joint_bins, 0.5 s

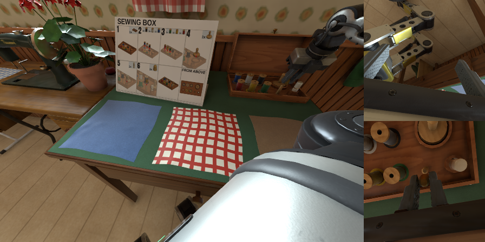R joints 72 118 -68 93 -88 77 21, 237 -675 864, 24 -23 -94, -70 -72 0, 17. L joints 69 119 -51 134 133 -94 -81, 191 334 893, -8 -36 -93, 97 -23 0, 110. Torso joints 231. Base. Head -35 46. Camera 106 -46 1106, 57 -40 -72, -57 -82 0

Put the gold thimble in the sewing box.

128 126 127 125 128 127 127 33 128 128 128 128 128 128 128 255 128 128 128 128 128 128
